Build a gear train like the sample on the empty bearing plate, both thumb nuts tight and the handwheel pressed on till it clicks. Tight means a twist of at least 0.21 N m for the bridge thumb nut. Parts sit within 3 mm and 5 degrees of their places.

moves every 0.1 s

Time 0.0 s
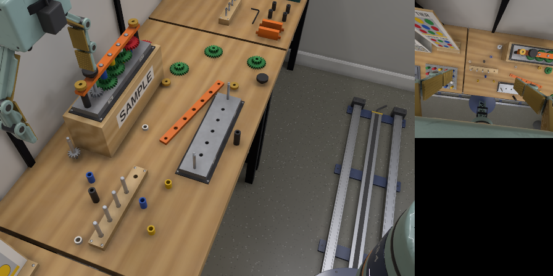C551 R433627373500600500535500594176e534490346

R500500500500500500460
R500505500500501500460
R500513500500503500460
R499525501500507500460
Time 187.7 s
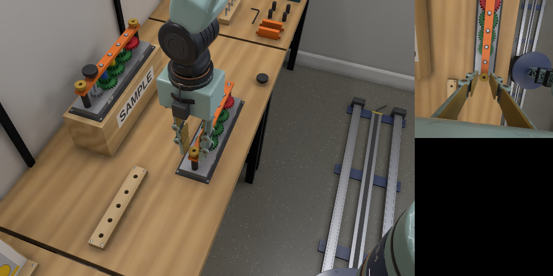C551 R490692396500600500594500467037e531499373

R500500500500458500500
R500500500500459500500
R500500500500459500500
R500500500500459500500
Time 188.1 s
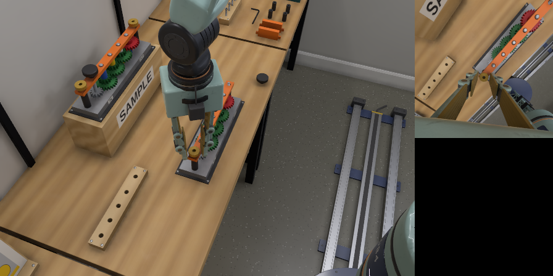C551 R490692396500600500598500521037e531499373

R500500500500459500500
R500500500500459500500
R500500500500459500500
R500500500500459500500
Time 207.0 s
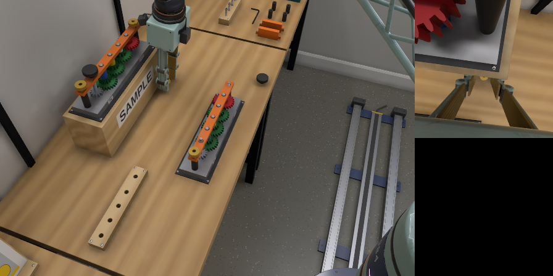C551 R467712480490599504535500594046e526537423

hold
hold
R500500500500500500460
R500500500500500500460
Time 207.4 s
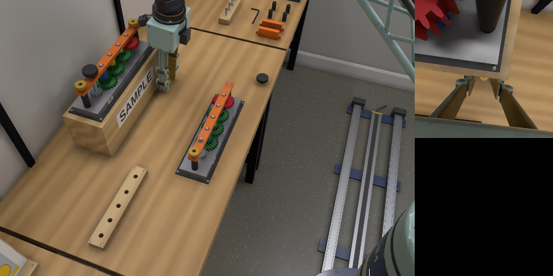C551 R467713480490599504535500594045e526537423

R501500500500500500460
R501500500500500500467
R500500500
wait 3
R502494498
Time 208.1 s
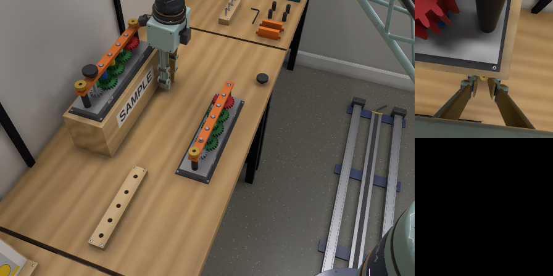C551 R467713480490599504535500594027e526537423

R505488495
R511481488
R515479482
R517480478500500500500
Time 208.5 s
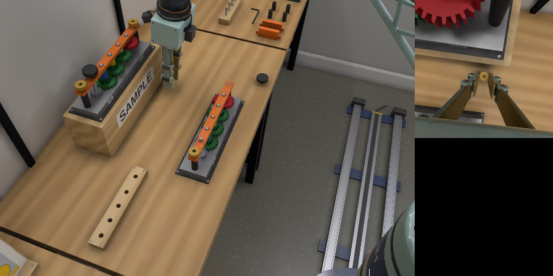C551 R471706475489599505535499594027e530529419

R515484479
R511489484500500499500
R508492489499498499500
R509491493499489499500
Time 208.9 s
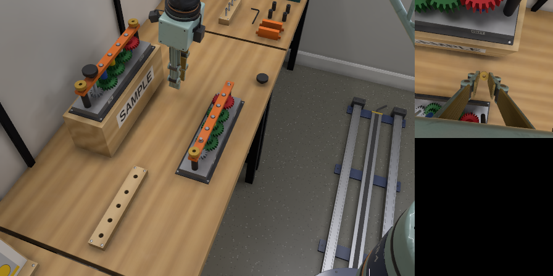C551 R476700468489599506534498594027e534521413

R512489496499480499500
R516488497499473499500
R518489497499469500500
R519491497499467500500
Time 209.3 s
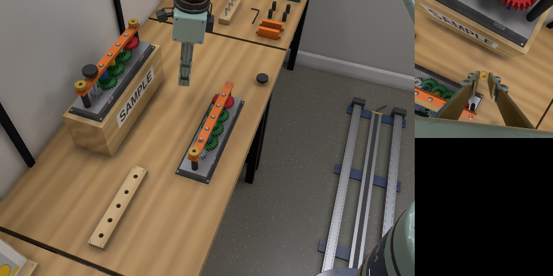C551 R483696466488599501497498600027e539517413

R519491497499466499500
R521490496499465499500
R522490496499463499500
R522491496500462499500
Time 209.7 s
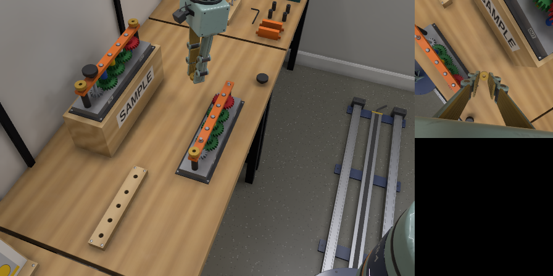C551 R491691465489599495447498585027e545513414

R522492496500461499500
R522492496500461499500
R522493496499461498500
R523494496500461498500
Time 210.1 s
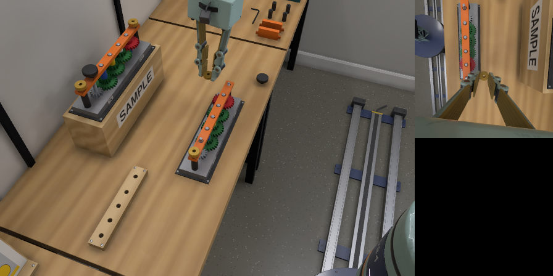C551 R500688463493599491412498548027e550510414

R523494496500462498500
R523495496500462499500
R522498496500462498500
R518503497500468498500
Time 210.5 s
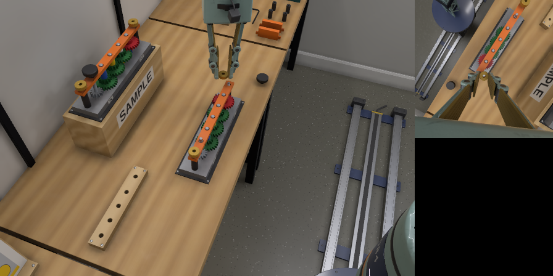C551 R511686462500599490401499485027e553508413

R510508498500481499500
R504510499500493499500
R501505500500498499500
hold
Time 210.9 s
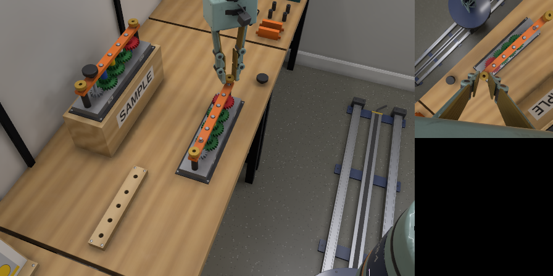C551 R514689461503599490405500468027e552509415

hold
hold
R500505500
R499509500
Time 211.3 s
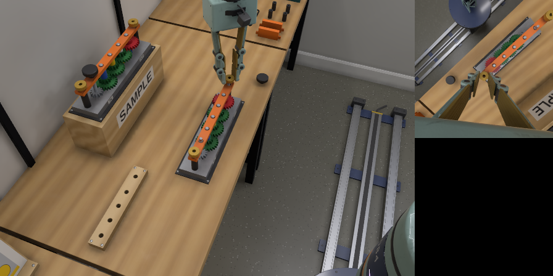C551 R514690461504599490405500468027e552510415

R499507500
R500502500
hold
hold
R500501500500500500515
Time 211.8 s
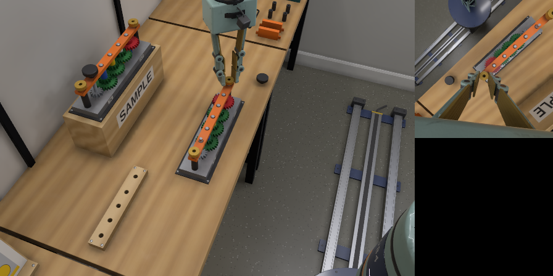C551 R514691461504599490405500468027e551511415

hold
hold
hold
hold
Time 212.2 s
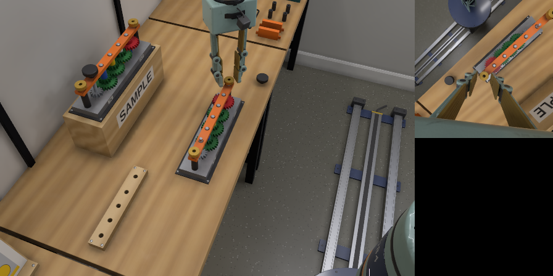C551 R514692461504599490405500468042e551511416

hold
R500498499501498501500
R501496498504495502500
R501497497506493502500
R501500496507492503500
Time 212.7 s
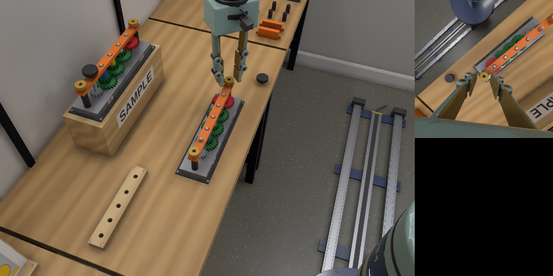C551 R514691460502600495408500462042e552508413

R501502497506493502500
hold
hold
hold
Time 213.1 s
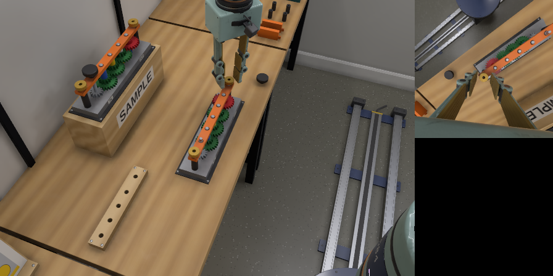C551 R514691460500600500410500456042e552506410

R500499500500500500460
R500500500500500500460
R500500500500500500460
hold
